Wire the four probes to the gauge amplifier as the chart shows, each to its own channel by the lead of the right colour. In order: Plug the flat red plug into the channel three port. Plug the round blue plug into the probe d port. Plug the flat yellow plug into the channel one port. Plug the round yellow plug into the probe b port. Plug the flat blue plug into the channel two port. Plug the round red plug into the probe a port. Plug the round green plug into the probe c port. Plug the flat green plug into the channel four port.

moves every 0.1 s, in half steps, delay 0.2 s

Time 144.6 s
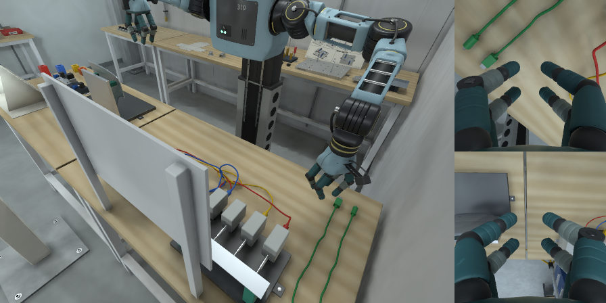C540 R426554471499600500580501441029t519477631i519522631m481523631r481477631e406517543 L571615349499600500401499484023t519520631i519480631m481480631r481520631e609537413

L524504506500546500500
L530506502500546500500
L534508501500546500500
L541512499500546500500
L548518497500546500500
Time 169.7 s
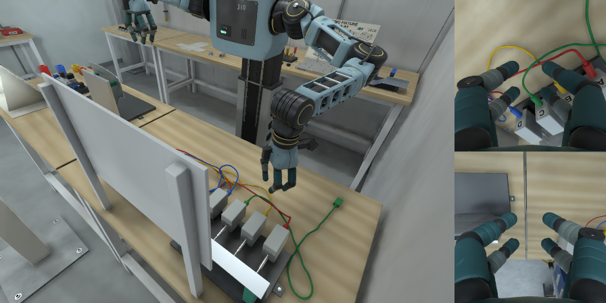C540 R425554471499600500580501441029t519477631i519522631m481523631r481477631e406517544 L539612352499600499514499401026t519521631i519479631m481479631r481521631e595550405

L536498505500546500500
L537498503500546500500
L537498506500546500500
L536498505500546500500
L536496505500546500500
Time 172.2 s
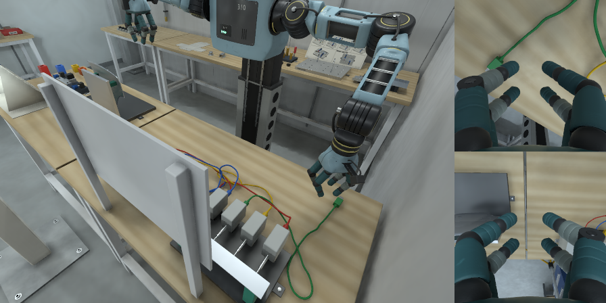C540 R426554471499600500580501441029t519477631i519522631m481523631r481477631e406517543 L574617352499600501400499503026t519521631i519479631m481479631r481521631e610535414

L529514504500544500500
L529516504500544500500
L528518501500546500500
L528522501500546500500
L526524501500542500500
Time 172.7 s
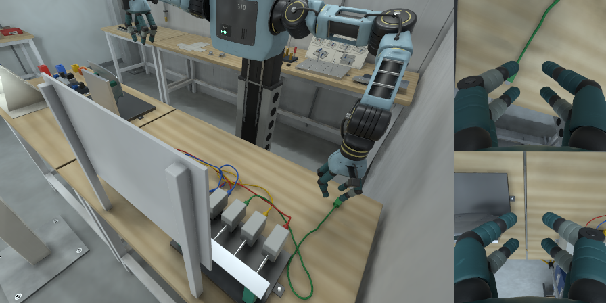C540 R426554471499600500580501441029t519477631i519522631m481523631r481477631e406517543 L580620352500600501406499533026t519521631i519479631m481479631r481521631e611534415

L523524501500536500500
L520520502500528500500
L517518502499522499500
L513512503
hold
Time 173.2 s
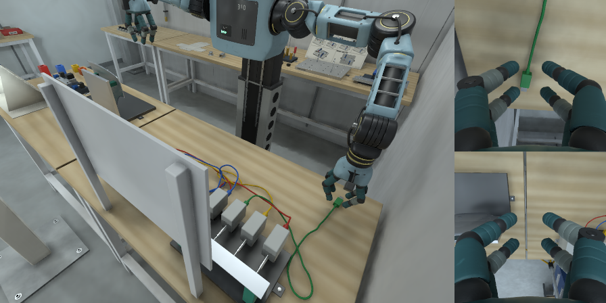C540 R426554471499600500580501441029t519477631i519522631m481523631r481477631e406517543 L585625351500600502417499556026t519521631i519479631m481479631r481521631e610535414

hold
hold
L499510504500508500500
L499524507500516500500
L499534507500520500500
L499534507499520501500
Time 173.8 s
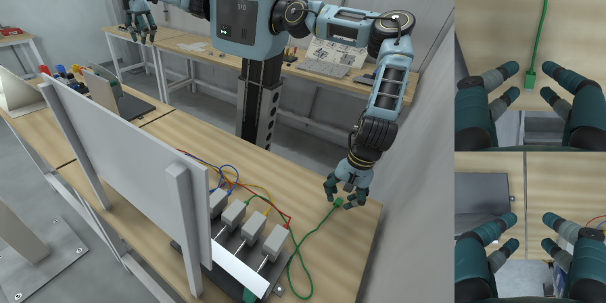C540 R426554471499600500580501441029t519477631i519522631m481523631r481477631e406517543 L585627352500600501420499560026t519521631i519479631m481479631r481521631e610536414

L500532506499514501500
L500530506
L500526503
L500520503
L500512503
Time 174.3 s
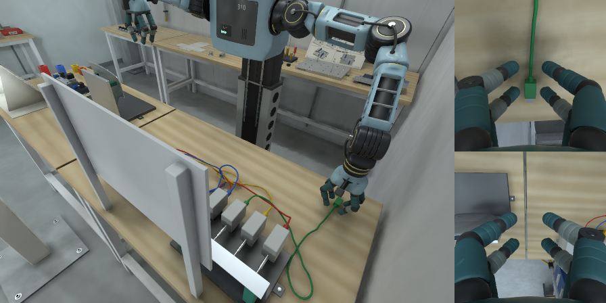C540 R426554471499600500580501441029t519477631i519522631m481523631r481477631e406517543 L585635353500600501427499569026t519521631i519479631m481479631r481521631e609539413

L500508503
hold
hold
hold
Lt500495500i500505500m500505500r500495500
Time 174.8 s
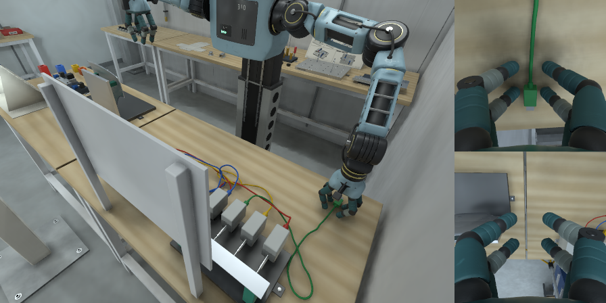C540 R426554471499600500580501441029t519477631i519522631m481523631r481477631e406517543 L585637353500600501427499569026t519521631i519479631m481479631r481521631e608540413

hold
Lt500495500i500505500m500505500r500495500
Lt500495500i500506500m500505500r500495500
Lt500495500i500505500m500505500r500495500
Lt500495500i500505500m500501500r500499500
Lt500497499i500505498m500506498r500494498
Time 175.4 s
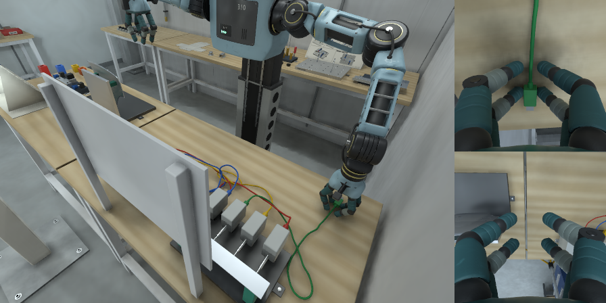C540 R425554471499600500580501441029t519477631i519522631m481523631r481477631e406517543 L585637353500600501427499569010t519513631i519487631m481484632r481516632e608540413

Lt500490495i500517492m500518492r500481492
Lt500483490i500526484m500529484r500470484
Lt500482490i500527483m500533481r500466481
hold
hold
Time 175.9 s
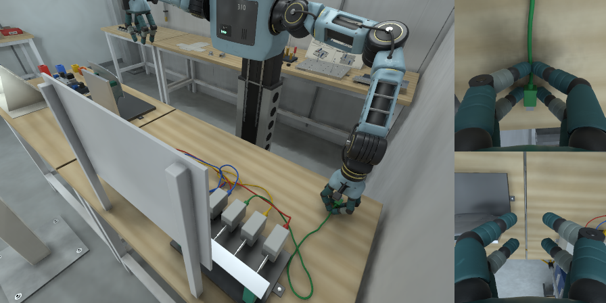C540 R426554471499600500580501441029t519477631i519522631m481523631r481477631e406517543 L585637353500600501427499569000t519508629i519494629m481486631r481514631e608541413

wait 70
L499494501
L499488501
L499478501
L499472504
L489468512500494500500
L479466521500486500500
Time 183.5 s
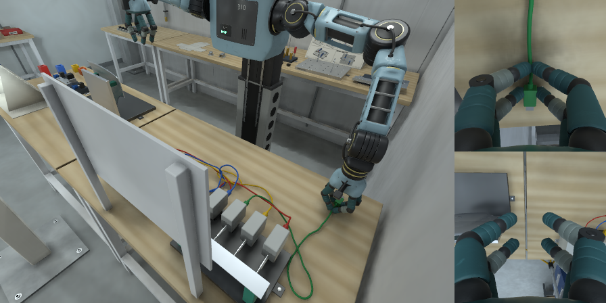C540 R426554471499600500580501441029t519477631i519522631m481523631r481477631e406517543 L585634353500600501427499568000t519508629i519494629m481486631r481514631e609539413

L468464527500476500500
L464462532500470500500
L460464534501464501500
L457466537501462501500
L454470537501458501500
